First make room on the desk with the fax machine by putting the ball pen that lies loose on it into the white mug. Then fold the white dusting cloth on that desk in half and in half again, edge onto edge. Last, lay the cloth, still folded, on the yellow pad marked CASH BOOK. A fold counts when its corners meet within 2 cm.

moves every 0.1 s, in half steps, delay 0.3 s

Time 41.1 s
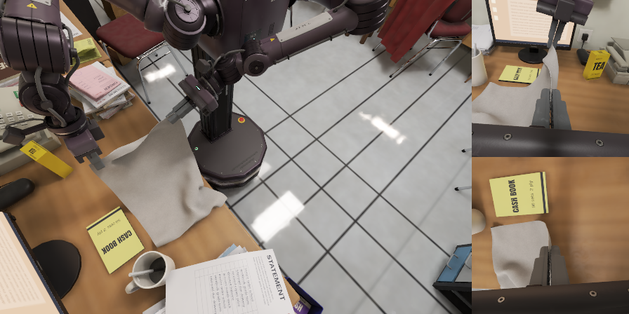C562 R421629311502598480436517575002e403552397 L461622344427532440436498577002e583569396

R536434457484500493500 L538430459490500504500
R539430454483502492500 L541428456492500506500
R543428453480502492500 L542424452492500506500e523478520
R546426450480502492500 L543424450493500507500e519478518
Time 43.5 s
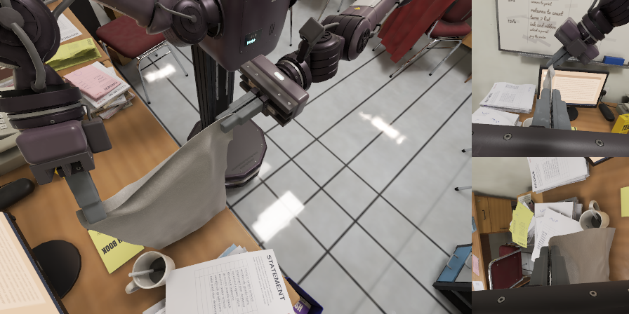C562 R458577268517578440448559562002e410544372 L497568301424510436436497576002e597560406

hold
hold
hold
hold
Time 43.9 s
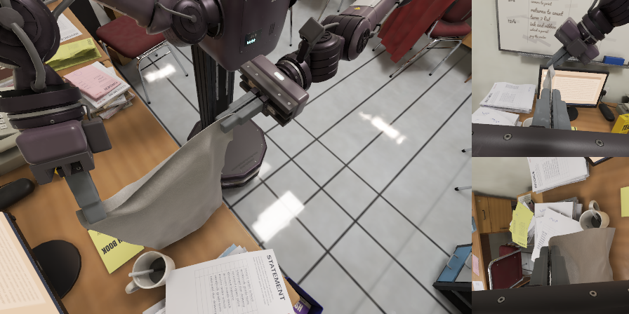C562 R458577268517578440448559562002e410544372 L497568301424510436436497576002e597560406

hold
hold
hold
R493484516500498497500 L493486516497502497500
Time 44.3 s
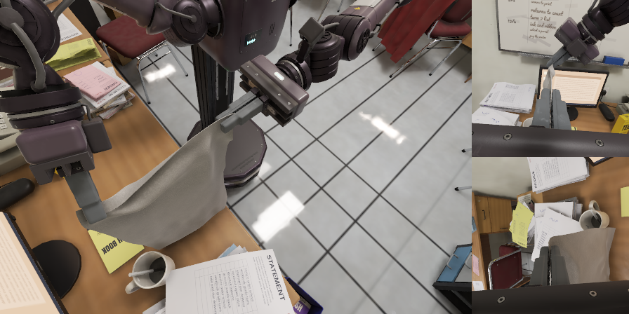C562 R458577268517578440448559562002e410544372 L497568301424510436436497576002e597560406

R483474528499498496500 L482476530494504494500
R468480544497498494500 L468480547496506496500e497478509
R457494556499496493500 L458492557499508499500e497486506
R451500561499496493500 L452500560499508501500e497492503
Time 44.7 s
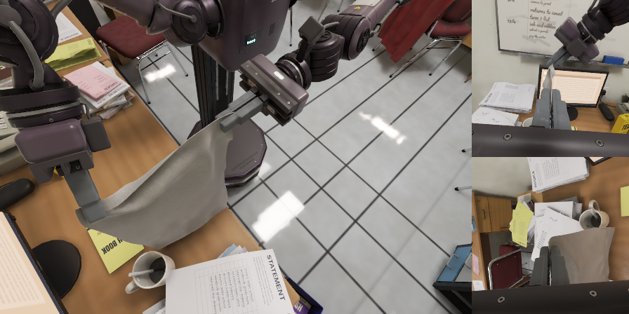C562 R457576270518578440448559562002e409545374 L496567303423510437436498577002e597558407

R452502560499496493500 L452502560499506501500e497494500
R454500558499496493500 L454502558500506500500
R454500558500496494500 L452500560500508500500
R452500560501496493500 L451500561500508500500
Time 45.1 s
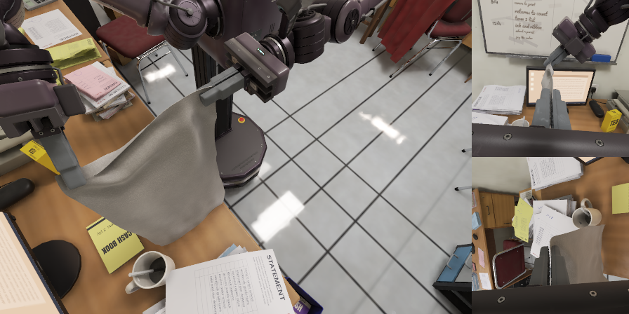C562 R447574281524576439450563559002e402554387 L486566314420510441440500580002e597555409

R452500560501496493500 L452500560500508500500
R452500560499496493500 L452500560500508500500
R452502560499496493500 L452500560500508500500
R452500560500496494500e498534540 L451502561499506499500e480488495
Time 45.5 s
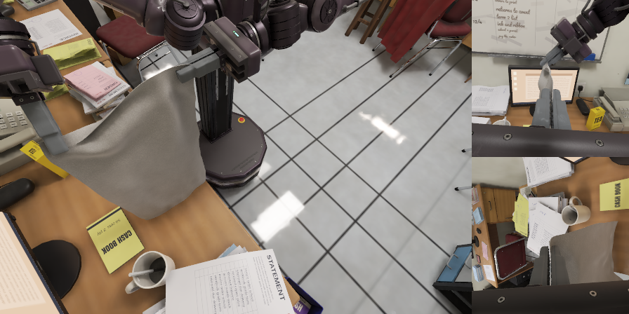C562 R437575294530574440452566557002e399561401 L476566327417510445444500583002e596554409

R455500554500496494500e495540520 L455502557499506499500e480486495
R472500531e496526504 L473500536500504500500e487494496
Le494500497
hold
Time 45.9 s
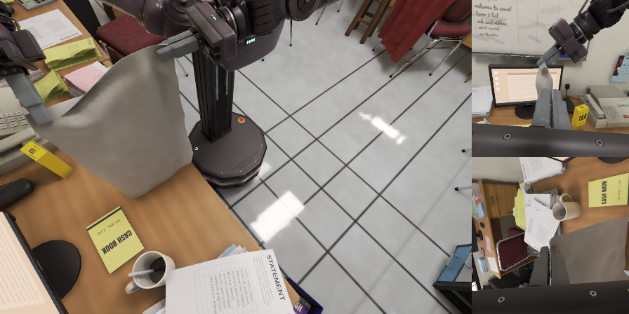C562 R426575307535572440453569555002e399569410 L465567340415511449449500586002e593551408

R503496503
hold
hold
L497498506
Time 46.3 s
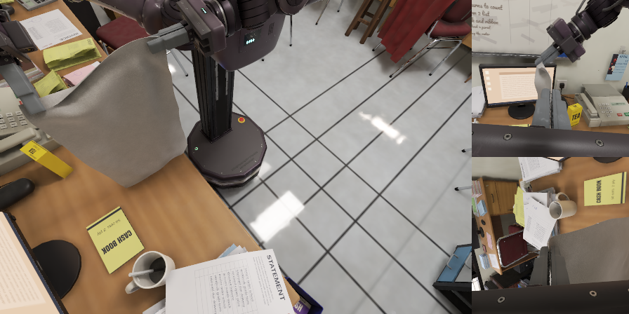C562 R424576309536572441454569555002e399570410 L463567342414511450450500586002e592551408

L497498506
hold
hold
hold
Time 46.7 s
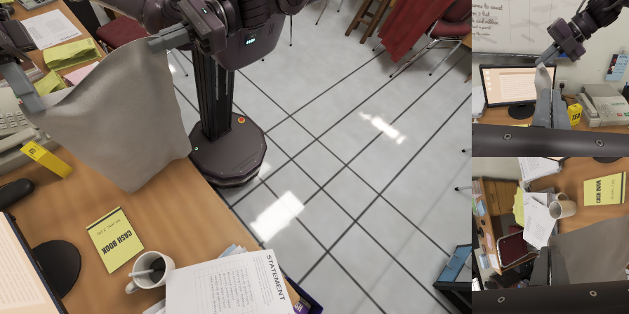C562 R424575309536572440454569555002e399570410 L463567343414511450450500586002e592551408

hold
hold
hold
hold
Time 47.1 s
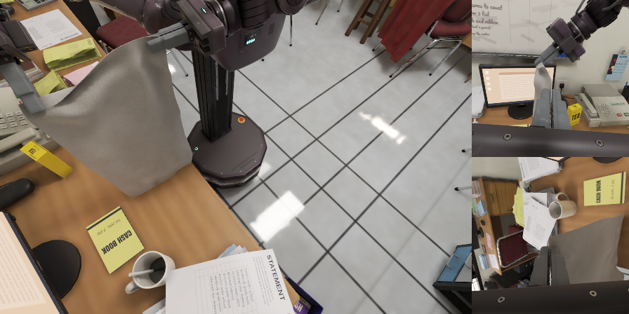C562 R424575309536572440454569555002e399570410 L463567343414511450450500586002e592551408

hold
hold
hold
hold
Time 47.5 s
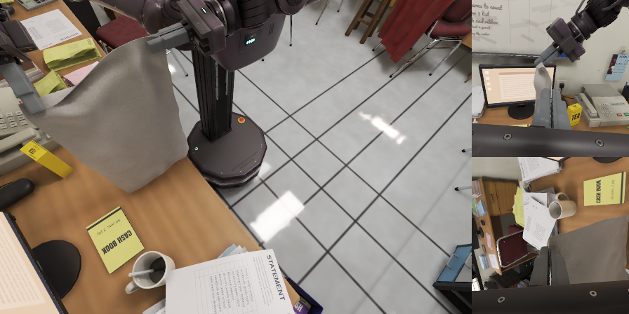C562 R424575309536572441454569555002e399570410 L463567343414511450450500587002e592551408

hold
hold
hold
hold
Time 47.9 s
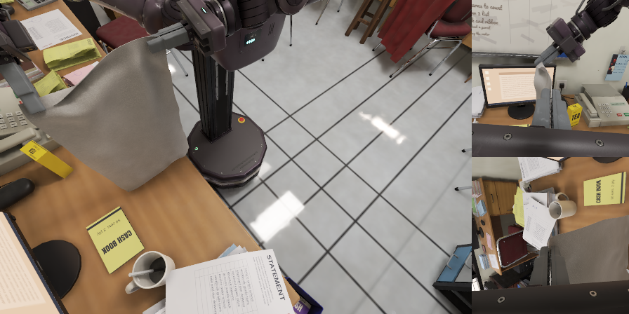C562 R424575309536572440454569555002e399570410 L463567343414511450450500586002e592551408

hold
hold
hold
hold
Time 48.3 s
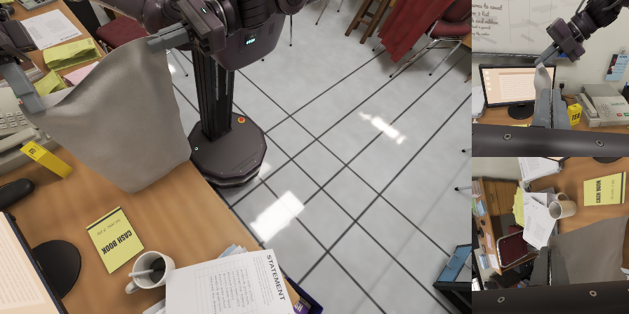C562 R424575309536572440454569555002e399570410 L463567343414511450450500586002e592551408

hold
hold
hold
hold
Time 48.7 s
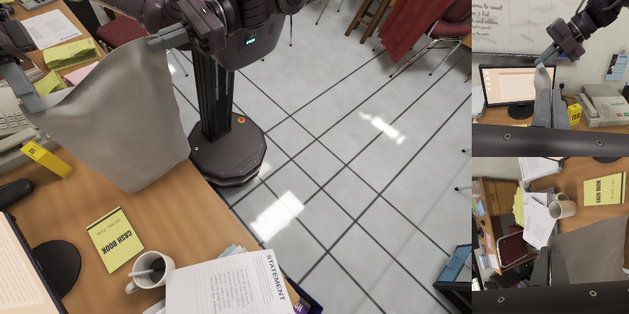C562 R424575309536572440454569555002e399570410 L463567343414511450450500586002e592551408

R501502501 L501502504
R504514499 L504514499
R510528493500502503500 L510528493499498501500
R517534486501504507500 L517536486499496499500
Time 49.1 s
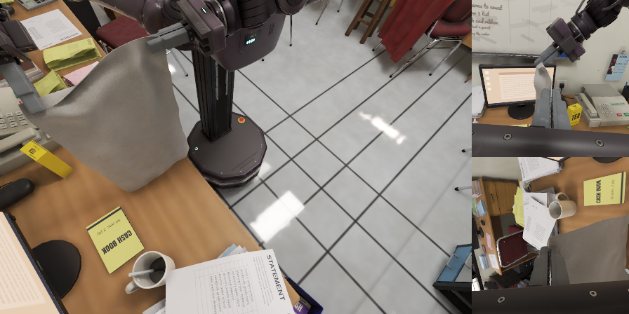C562 R424575309536572440454569555002e399570410 L463567343414511450450500587002e592551408

R522536477503504508500 L521538479499494496500
R528538471506502511500e500478483 L528538471499492496500
R534538466507502513500e504460476 L532540467499492493500
R535542464510502513500 L535544464497492494500
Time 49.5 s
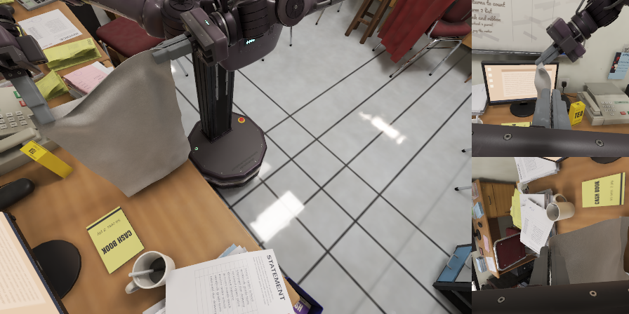C562 R426582306533573441452567557002e398572408 L465573340415511448448501585002e593555406

R535546464511502511500 L535548464497492497500
R534550463511500511500 L534552463499494499500
R534552463511500511500e508466441 L534552463499494499500e501524490
R532554464513500510500e514460440 L534554463499494499500
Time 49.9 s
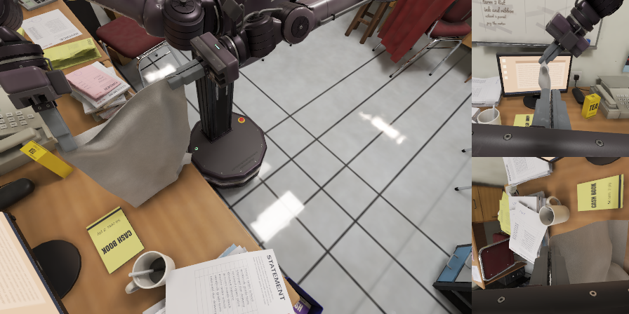C562 R434592298525580446447558562002e398565399 L472583332419513443443504582002e595559406

R534554466513500510500e515468433 L534556466499494499500
R535554464511500511500 L534556466
R532554464510500510500e521482428 L534554466500496500500
R531554466509500508500e526480430 L531554466
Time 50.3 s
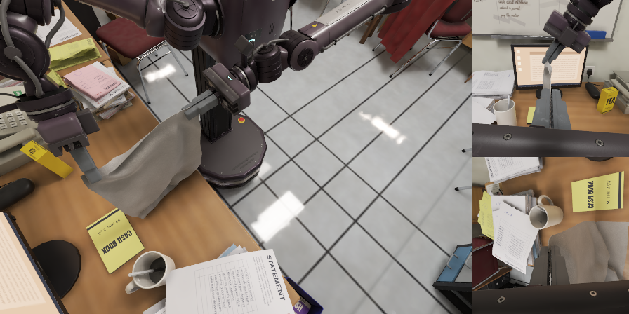C562 R441604289518587454443547567002e400558386 L480595323422514439439505579002e596565404

R529552470509500508500e525492429 L529554470497498500500
R528550471510500507500 L528550471496498499500
R527546473509500506500 L527548473499496499500
R524542476506500506500e525510440 L524544476
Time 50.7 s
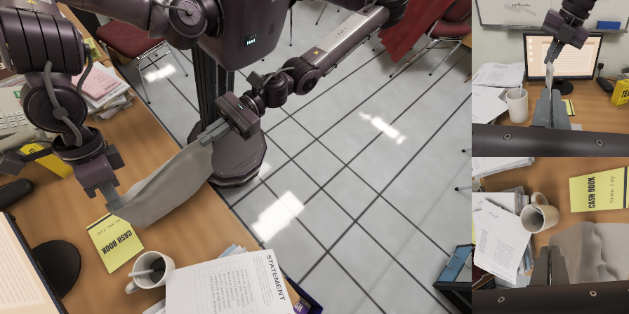C562 R448617280512592462440537571002e405554370 L487608314423514437437505578002e596573402

R521540479506500506500e528500449 L521540479
R518534481506500503500e524510453 L520536483
R517528486504500504500e518518459 L517530486499498499500
R508514494 L510516493
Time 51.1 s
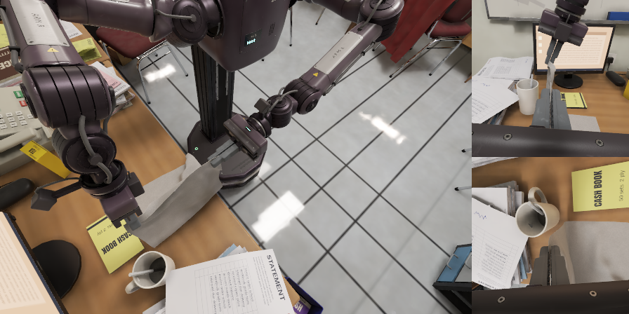C562 R454627273507595468438529573002e410556357 L492619307424514436436506577002e595580401

R501502501500500500500
hold
hold
hold
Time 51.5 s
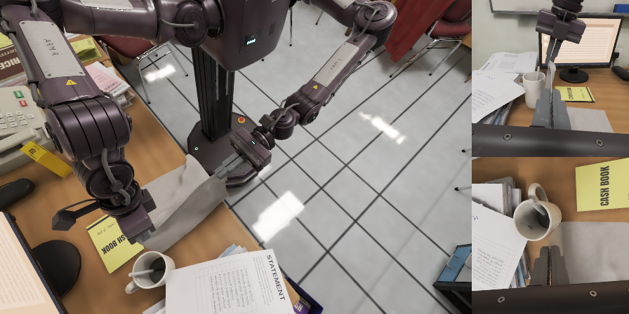C562 R456633270505596472438526574002e412558353 L495624304425514435436507576002e595583400

hold
L501498501
R500498503 L503498500
L503498500
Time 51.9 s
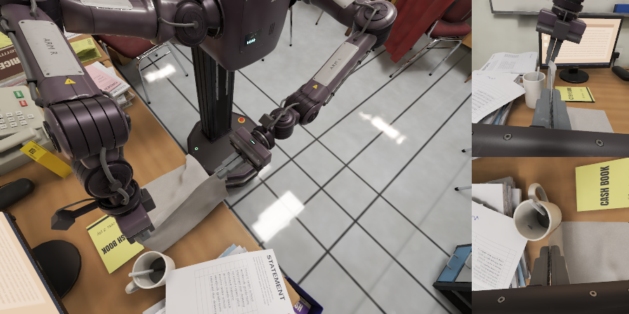C562 R456633270506596471438526574002e412558353 L495624305425514435436507576002e595582400

hold
hold
hold
hold
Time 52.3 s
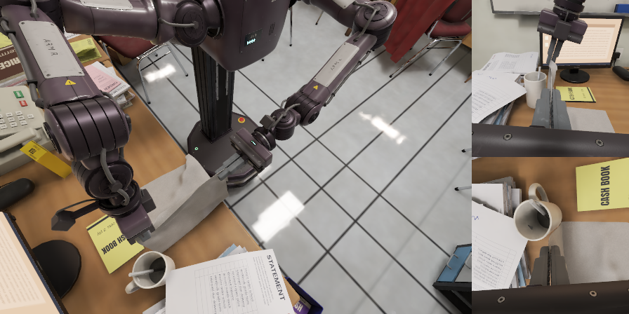C562 R456633270506596471438526574002e412558352 L495624304425514435436507576002e594583400

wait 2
R500486506500502500500e507488499 L503484500503502503500
R500472506500504500500e511472503 L507472496507502507500
R500460508500506500500e511470506 L513460493510502510500
R499452510500510500500e514466508 L514454491514504511500
R499448510500512500500e517462511 L515448490516504513500
R499446513500510500500e517464511 L515446490517504514500
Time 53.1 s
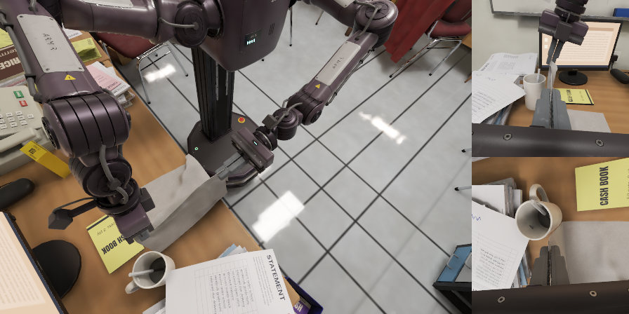C562 R456629271505596471440526575002e414553354 L496621303424514437436502577002e596581401

R499446513500510500500e517462514 L515448490517504514500
R499450513500510500500e520460514 L514450491516504513500
R499458513500510500500e517470511 L510458496513504510500
R500466511500508500500 L508468497510504507500
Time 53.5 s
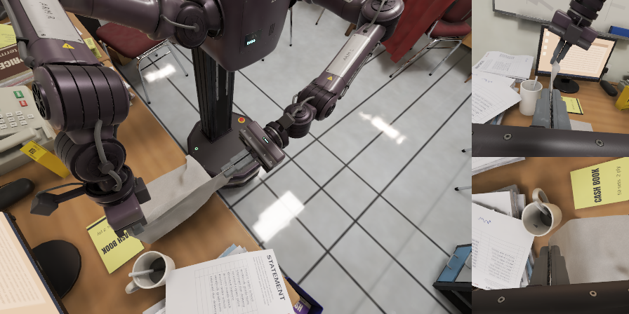C562 R456618272503596471446526580002e417544358 L500609300420514441440486578002e597578402

R500480508 L504480499506502506500
hold
hold
hold
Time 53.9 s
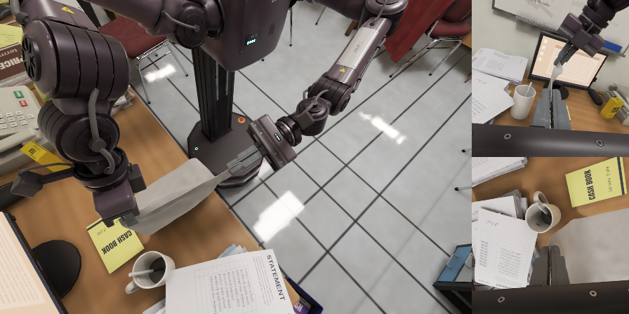C562 R456609274501596471451526583002e419540361 L502601298418514445443474578002e597576402

hold
hold
L500498506
hold
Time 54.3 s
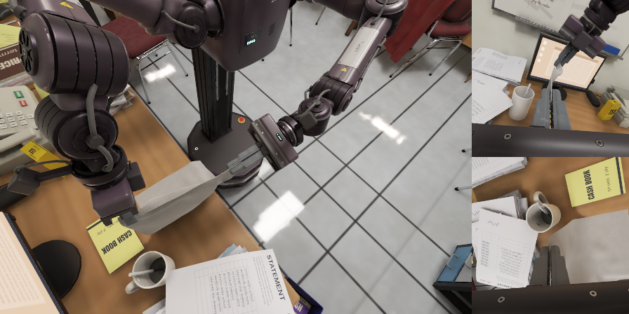C562 R456609274501596471451526583002e419540361 L502601298418513445443474578002e597577402

L500498506
hold
hold
hold
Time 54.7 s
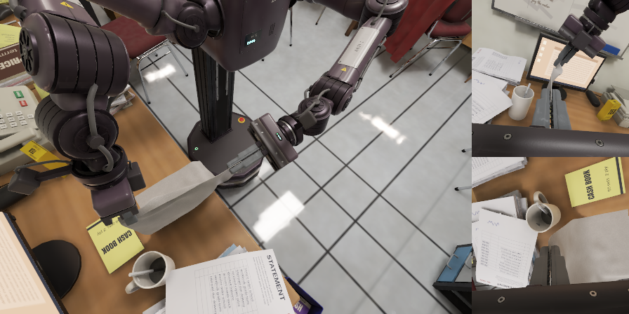C562 R456609274501596471451526583002e419540361 L502601299418513445443474578002e598577402

R507520496500496500500 L503520503496498496500
R514544489500492500500 L506544506490496493500
R518558484499490501500 L506556506487494493500
R518560484499490501500 L506558506486494489500
R517562489500490500500 L503560508481496485500
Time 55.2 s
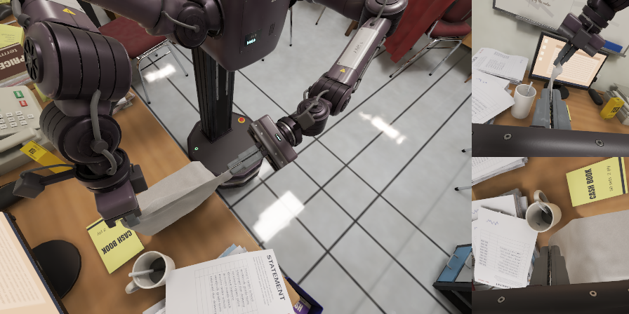C562 R458614273502596471449526582002e419542358 L502606299419514443441478578002e598578402

R515562493499490499500 L500562511477498483500e487518490
R507560501499492499500 L493562518473498482500
R497558511499496496500 L485558527469500478500
R485556524497496492500e475520512 L473556541463502475500
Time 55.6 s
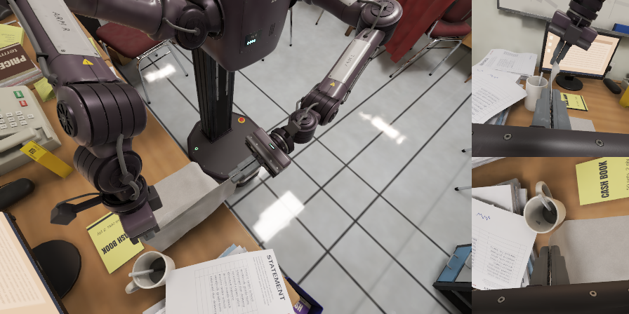C562 R462629269504596471442526578002e419548352 L503620300422514438437495578002e597583402

R475556537498496490500e471508527 L464554551457504475500
R469552543498496490500 L457554556459506476500e484544493
R469552543497498492500 L458554554460508478500e489568500
R468548541497498492500 L458552554460510478500e490570504
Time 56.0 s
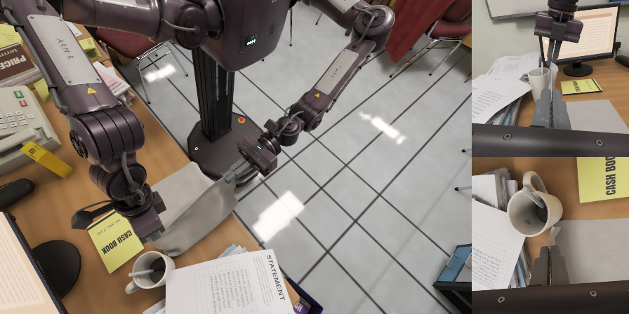C562 R459642274510595471441529575002e414551355 L497633308424510436441528575002e594587400

R465546541499498493500 L458552554460510478500e487566507
R464544543499498493500 L458552554463510478500e486566509
R465542541497500494500 L458550551466510481500e480554506
R466544540497500494500 L459552550470510482500e472542500
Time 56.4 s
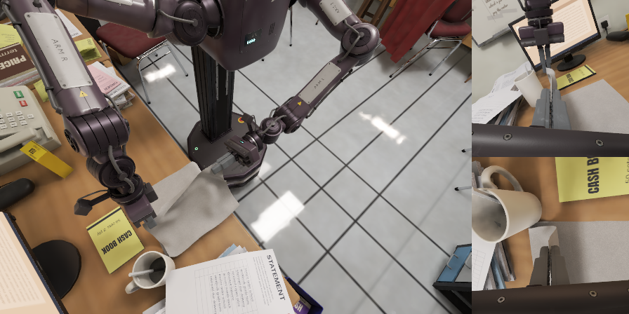C562 R451654283516594470442534574002e410550363 L488646319421504439453559565002e592601401

R468544538497498494500 L464552548473510482500e470534499
R471544536497498494500 L466550546476510485500e476538504
R472542534499500496500 L469548540479508487500e477544509
R475540531499500496500 L472546537482506490500
